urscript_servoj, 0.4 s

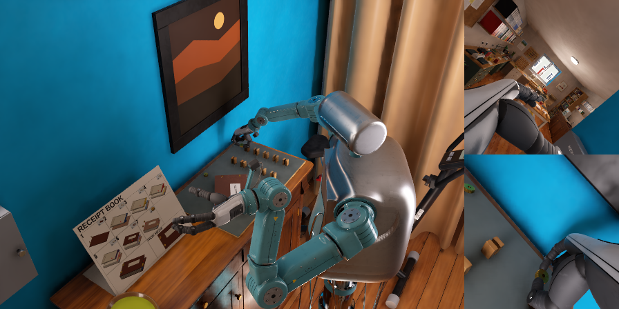R joints 50 74 -71 61 86 -29 6, 462 -638 49, 2 -1 -100, 95 -32 2, 8, tips 18 31 107, 19 62 108, 6 45 63. L joints 65 32 1 128 -1 -105 102, 465 408 611, 99 -11 0, -11 -99 0, 96, tips 15 12 123, 21 -106 124, 4 -106 125. Torso joints 514. Base. Camera 229 1176 1339, 12 -80 -59, -99 -13 -3
servoj([0.8736, 1.2955, -1.2343, 1.0664, 1.5081, -0.5074, 0.1095]) # right
rq_move(235) # right
set_thumb([0.018, 0.031, 0.107]) # right
set_index([0.019, 0.062, 0.108]) # right
set_middle([0.006, 0.045, 0.063]) # right
servoj([1.1294, 0.5519, 0.0238, 2.2333, -0.0176, -1.8384, 1.7819]) # left
rq_move(0) # left
set_thumb([0.015, 0.012, 0.123]) # left
set_index([0.021, -0.106, 0.124]) # left
set_middle([0.004, -0.106, 0.125]) # left
set_torso([0.514])
set_base([0.000, 0.000, 0.0000])

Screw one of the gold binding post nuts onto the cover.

servoj([0.7012, 1.3604, -1.0228, 1.0466, 2.1617, -0.7247, -0.9647]) # right
rq_move(255) # right
set_thumb([0.018, 0.035, 0.105]) # right
set_index([0.019, 0.055, 0.105]) # right
servoj([1.1290, 0.5518, 0.0232, 2.2327, -0.0185, -1.8381, 1.7823]) # left
set_base([0.000, 0.000, -0.0001])
